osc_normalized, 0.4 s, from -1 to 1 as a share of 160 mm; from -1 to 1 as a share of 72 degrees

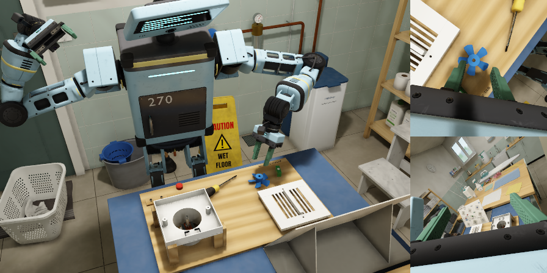R 213 -344 585, 89 45 -7, 38 -82 -44, 110. L 337 277 109, 20 -32 -93, -88 -47 -3, 46. Base. Camera 1322 -148 988, -79 17 -59, 24 97 -3

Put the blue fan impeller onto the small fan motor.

[0.000, 0.000, 0.000, 0.000, 0.000, 0.000, -1.00, -0.037, 0.070, -0.011, -0.022, 0.016, 0.049, 0.17, 0.000, 0.000, 0.000]
